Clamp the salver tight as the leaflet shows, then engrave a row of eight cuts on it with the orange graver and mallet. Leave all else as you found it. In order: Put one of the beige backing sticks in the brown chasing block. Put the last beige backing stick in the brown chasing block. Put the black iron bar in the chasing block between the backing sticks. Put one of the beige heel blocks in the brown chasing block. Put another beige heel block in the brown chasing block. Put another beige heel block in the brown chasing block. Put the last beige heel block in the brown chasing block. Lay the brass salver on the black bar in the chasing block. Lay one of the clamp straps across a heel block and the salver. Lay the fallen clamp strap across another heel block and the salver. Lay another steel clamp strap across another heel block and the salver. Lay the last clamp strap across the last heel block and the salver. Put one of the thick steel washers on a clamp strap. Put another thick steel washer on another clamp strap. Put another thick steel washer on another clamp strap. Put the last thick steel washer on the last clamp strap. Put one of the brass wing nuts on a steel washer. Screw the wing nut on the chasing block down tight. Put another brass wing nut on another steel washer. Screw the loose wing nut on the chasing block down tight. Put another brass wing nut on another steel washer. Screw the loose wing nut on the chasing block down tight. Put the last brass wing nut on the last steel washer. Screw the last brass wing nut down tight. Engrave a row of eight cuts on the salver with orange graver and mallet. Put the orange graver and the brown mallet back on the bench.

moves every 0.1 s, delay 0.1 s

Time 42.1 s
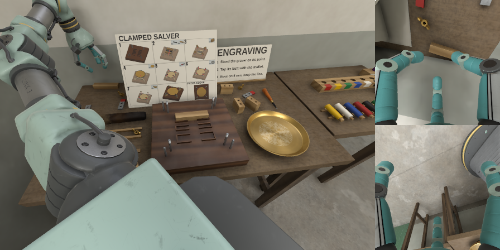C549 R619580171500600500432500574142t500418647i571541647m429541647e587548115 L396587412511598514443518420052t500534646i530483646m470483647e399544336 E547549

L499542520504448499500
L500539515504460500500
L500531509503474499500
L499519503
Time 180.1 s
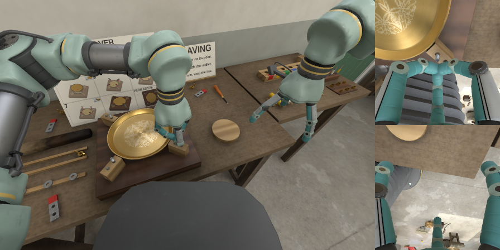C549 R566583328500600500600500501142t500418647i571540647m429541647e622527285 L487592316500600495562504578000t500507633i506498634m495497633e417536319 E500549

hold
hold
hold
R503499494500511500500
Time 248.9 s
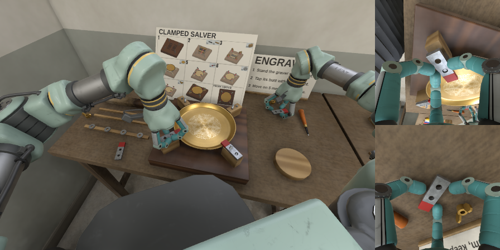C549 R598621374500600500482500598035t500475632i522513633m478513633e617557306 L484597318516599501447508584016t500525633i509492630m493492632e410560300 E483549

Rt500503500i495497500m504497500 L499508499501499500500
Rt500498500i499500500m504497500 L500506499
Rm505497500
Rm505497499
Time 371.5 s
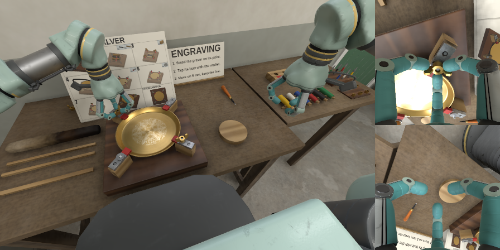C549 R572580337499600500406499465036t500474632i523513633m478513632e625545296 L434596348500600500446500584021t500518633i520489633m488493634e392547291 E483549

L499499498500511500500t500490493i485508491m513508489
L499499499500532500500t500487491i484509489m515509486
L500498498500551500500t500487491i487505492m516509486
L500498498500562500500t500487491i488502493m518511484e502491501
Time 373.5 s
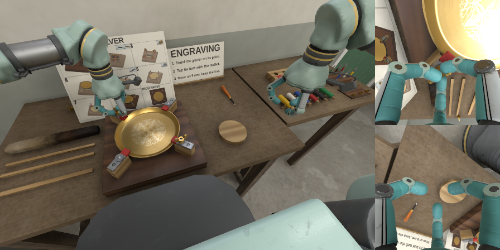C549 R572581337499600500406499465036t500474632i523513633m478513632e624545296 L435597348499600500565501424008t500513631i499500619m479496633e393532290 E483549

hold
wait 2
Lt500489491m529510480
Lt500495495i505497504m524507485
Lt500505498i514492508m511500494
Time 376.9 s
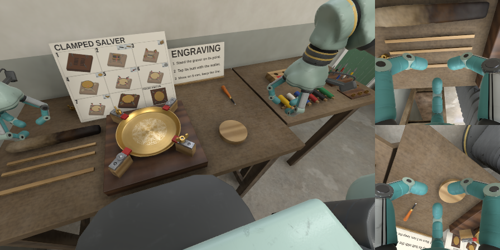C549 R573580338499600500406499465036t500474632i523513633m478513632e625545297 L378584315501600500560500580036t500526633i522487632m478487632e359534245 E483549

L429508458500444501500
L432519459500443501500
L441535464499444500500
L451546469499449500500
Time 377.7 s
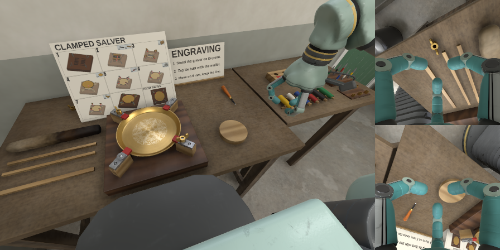C549 R573580338500600500406500465036t500474632i523513633m478513632e625545297 L344603295500600500459500591036t500526633i522487632m478487632e353547225 E483549

hold
hold
L501499499
hold
L500504498500503500500
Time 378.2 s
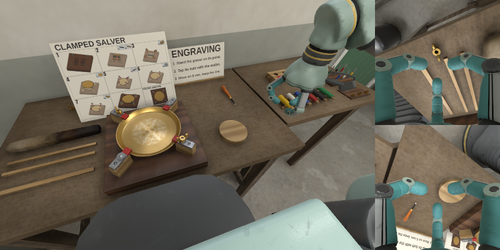C549 R572580338500600500406500465036t500474632i523513633m478513632e625545297 L343605294500600500457500590036t500526633i522487632m478487632e353547224 E483549

L499512497501508500500
L498521497501511500500
L498527497501511500500
L499528498500508500500
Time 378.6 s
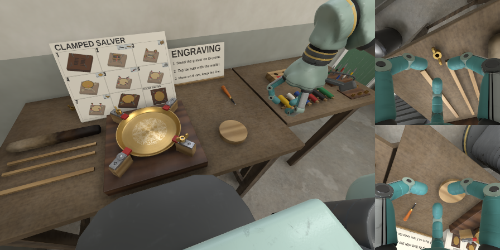C549 R572580338500600500406500465036t500474632i523513633m478513632e625545297 L343611294500600500466500594036t500526633i522487632m478487632e353549224 E483549

L500527498500505500500
L500524499
L500519499
L501512500
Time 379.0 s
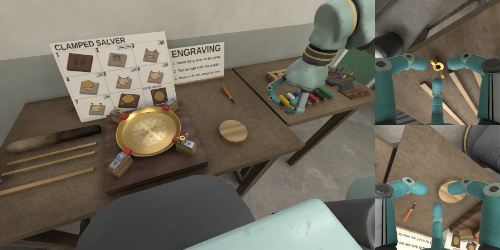C549 R572580338500600500406500465036t500474632i523513633m478513632e625545297 L342619294500600500470500595036t500526633i522487632m478487632e353552224 E483549

L501506499
hold
hold
hold
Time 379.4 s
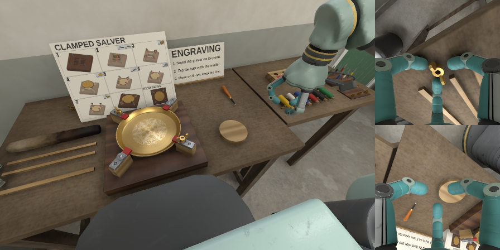C549 R572580338500600500406500465036t500474632i523513633m478513632e625545297 L343621294500600500470500595036t500526633i522487632m478487632e353553224 E483549

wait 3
L501498500
hold
hold
Lt500495500i496502500m504503500
hold
L501499499i496502500
Lt500497500i496502500m504502500
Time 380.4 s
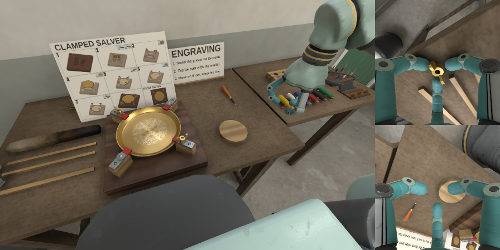C549 R572580338500600500406500465036t500474632i523513633m478513632e625545297 L343621294500600500470500595027t500521633i519489632m481489632e353553224 E483549

Lt500497500i496502500m504502500
L500499499t500497500i496502500m504502500
Lt500496500i496503500m504502500
Lt500496500i496503500m504502500
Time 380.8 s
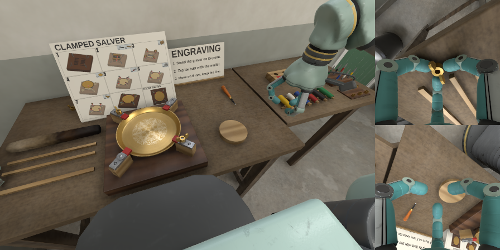C549 R572580338500600500406500465036t500474632i523513633m478513632e625545297 L343621294500600500470500595018t500518633i515491633m486491632e353553224 E483549

Lt500496500i496503500m504502500
Lt500501500i500501500m502501500
Lt500498498i497502497m502502498
Lt500495496i493504494m505504495
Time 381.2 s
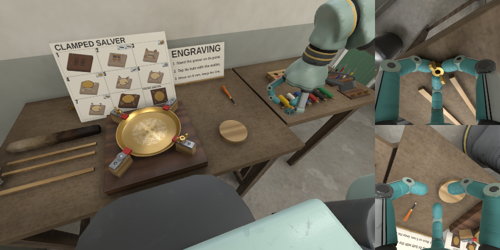C549 R572580338500600500406500465036t500474632i523513633m478513632e625545297 L343621294500600500470500595015t500517633i513492633m488492633e353553224 E483549

Lt500492495i491505493m508505494
Lt500494497i493504496m506504496
Lt500496498i495504498m504502498
hold
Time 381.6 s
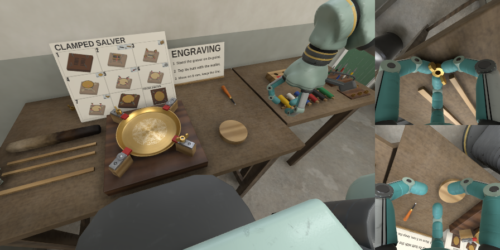C549 R572580338500600500406500465036t500474632i523513633m478513632e625545297 L343621294500600500470500595013t500516632i512492632m488493631e353553224 E483549

Li495504497
hold
L500496499
L501492499
L502486499
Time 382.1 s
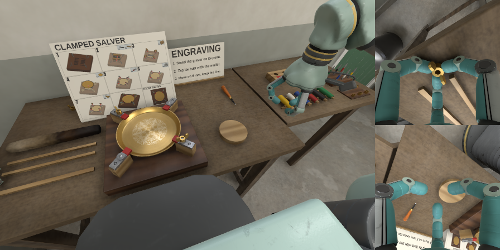C549 R572580338500600500406500465036t500474632i523513633m478513632e625545297 L343621294500600500470500595013t500516632i512492632m488493632e353552224 E483549

L504481500
L507473501
L510464502i495505496
L511460503
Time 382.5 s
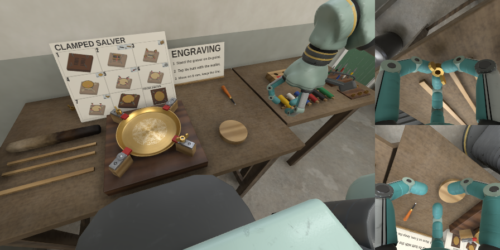C549 R572580338500600500406500465036t500474632i523513633m478513632e625545297 L344615294500600500470500595013t500516632i512492632m488493632e353550224 E483549

L511462503
L509472502
hold
hold
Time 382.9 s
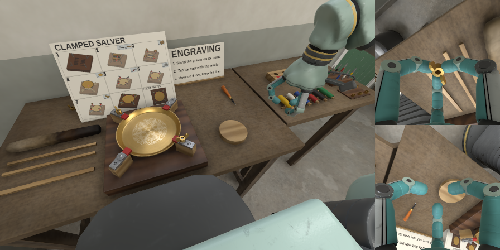C549 R572580338500600500406500465036t500474632i523513633m478513632e625545297 L347603295500600500470500595013t500516632i512493632m488493632e353547224 E483549

L501497499
hold
hold
L511489500500499500500
L524480501500497500500
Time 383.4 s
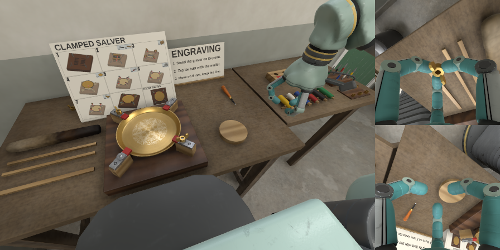C549 R572580338500600500406500465036t500474632i523513633m478513632e625545297 L348603295500600500470500595013t500516632i512493632m488493632e353546225 E483549

L544472503500496500500
L561470504500494500500
L573476506500494501500e503490519
L580486506500493500500e505492528
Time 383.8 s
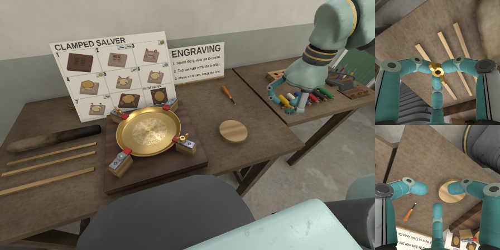C549 R572580338500600500406500465036t500474632i523513633m478513632e625545297 L362594297500600500465499594013t500516632i512493632m488493632e353543228 E483549

L583493506500493500500t500495497i494506495m505504497
L583497506500493500500t500494496i493507494m506504496
L584498505500493500500
L584498505500493499500m506504496
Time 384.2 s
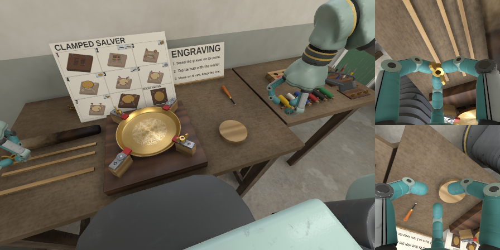C549 R572580338500600500406500465036t500474632i523513633m478513632e625545297 L389592299499600501458499591013t500516632i512493632m489493631e356542240 E483549

L584498505500493499500t500495497i494505496m504503497
L583498505499493499500t500494496i493506495m505504496
L583498506499493500500
L583499506500493500500i494505495m504503497
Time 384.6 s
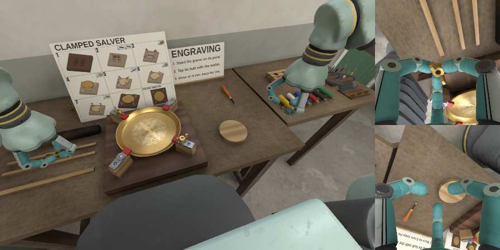C549 R572580338500600500406500465036t500474632i523513633m478513632e625545297 L417592301499600500451499587013t500516632i512493632m489493631e365542261 E483549

L582498505500493500500t500496497i496505496m503502498
L577499504500493499500
L562502503500495499500i496505497
L543506502500496499500t500495497
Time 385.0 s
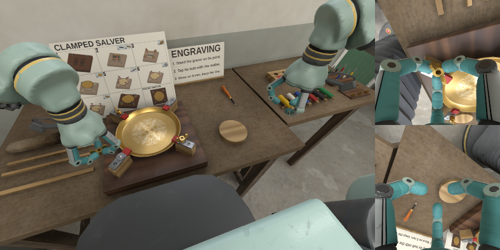C549 R572580338500600500406499465036t500474632i523513633m478513632e624545297 L443592303498600500444499583013t500516632i513494632m489493631e381544282 E483549

L523506500
hold
L502500499
hold
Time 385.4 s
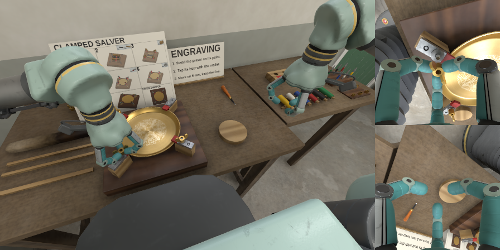C549 R572580338499600500406499465036t500474632i523513633m478513632e624545297 L452594304498600499442500582013t500516632i513494632m489493631e386546287 E483549

hold
L495501498501499500500
L490503497502498500500
L489504497502497501500
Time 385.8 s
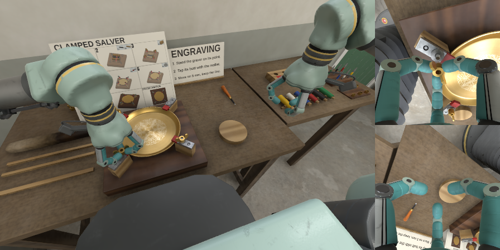C549 R572580338499600500406499465036t500474632i523513633m478513632e624545297 L451594304499600500442499581013t500516632i513494632m489493631e384546286 E483549

L492505498m502503498
L496506499
L499507499500502500500
L499505499500510500500
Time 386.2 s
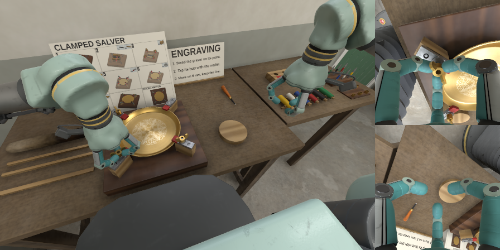C549 R572580338499600500406499465036t500474632i523513633m478513632e624545297 L449596304498600501440498580013t500516632i513494632m489494631e383547285 E483549

L499502498500520500500
L499500499500533500500t500494497i494505496m503503498
L500500499500543500500m504503498
L499499499500551500500m503502499
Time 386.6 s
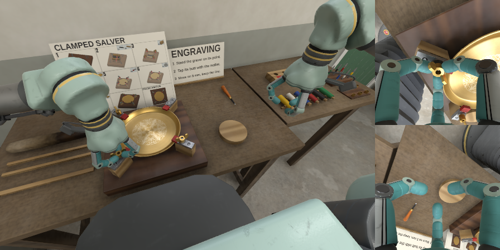C549 R572580338499600500406499465036t500474632i523513633m478513632e624545297 L449597304498600501468498595013t500516632i512493632m488495631e383545284 E483549

L499499499501555500500i494507496m504502498
L499499499501555500500t500493496i493508495m505502497
L499500499500553500500
L500499499500548500500
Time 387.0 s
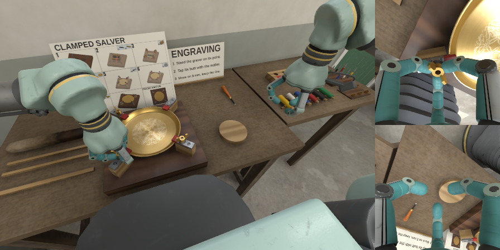C549 R572580338499600500406499465036t500474632i523513633m478513632e625545297 L449597304499600503528498596012t500516632i512493632m489494631e382540283 E483549

L500499499500541500500
L500499499500527500500
hold
L500499499500505500500
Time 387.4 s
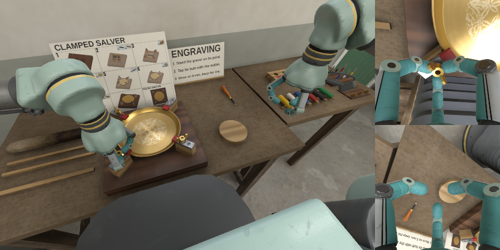C549 R572580338499600500406499465036t500474632i523513633m478513632e625545297 L448597304500600503561498579012t500515632i512492632m489494631e381538282 E483549

hold
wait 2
L500498499t500497498i497504497m503501498
L500496499t500500499i499500500m501500500
L500494499t500502500i501499500m499499500
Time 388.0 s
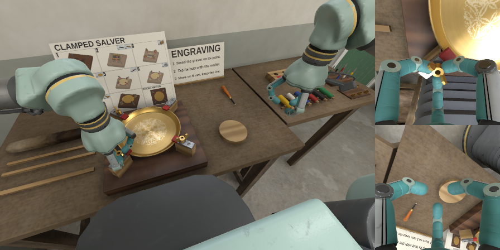C549 R572580338499600500406499465036t500474632i523513633m478513632e625545297 L448597304500600503562498578013t500516632i513492632m489494631e381538282 E483549

L500492499t500503500i502499500m498499500
L500491499t500504500i503499499m497499499
L499490498t500507500i507497499m491496500
L497488497499500500500t500514501i516492501m485491502
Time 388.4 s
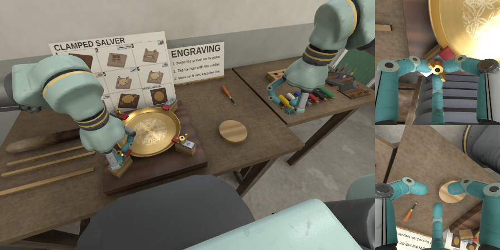C549 R572580338499600500406499465036t500474632i523513633m478513632e624545297 L448595303500600503562498579020t500520632i515490632m486492631e381536281 E483549

L495485494498500500500t500515507i523488511m480488512
L495488488t500519514i516492513m485491513
L496493481m490494510
L497497474499499500500i503498505m494497505
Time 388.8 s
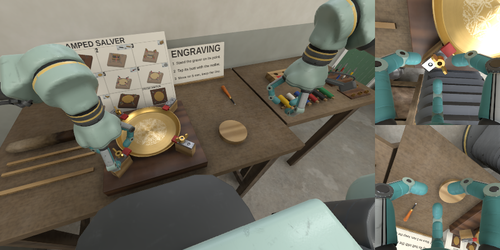C549 R572580338499600500406499465036t500474632i523513633m478513632e624545297 L447591301500600501562499579064t500540643i536479643m466481643e380534280 E483549

L496499471
L492499472500498500500
L486500476500497500500
L480500484
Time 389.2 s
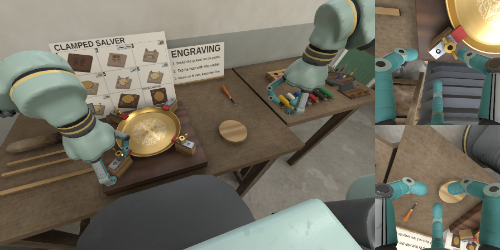C549 R572580338499600500406499465036t500474632i523513633m478513632e624545297 L446591293500600501561499579074t500546647i538478646m462478646e377534276 E483549

L476500492499497500500
L477500504499497500500t500495500
L480499514500496500500
L490499522t500496500
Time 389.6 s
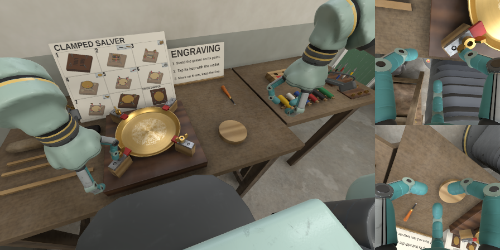C549 R572580338499600500406499465036t500474632i523513633m478513632e624545297 L439591291500600500558500581073t500544647i538478646m461478646e371535270 E483549

L500499525500497500500
L512499521500497500500
L520499515500497500500t500503500
L524500504501497500500t500504500
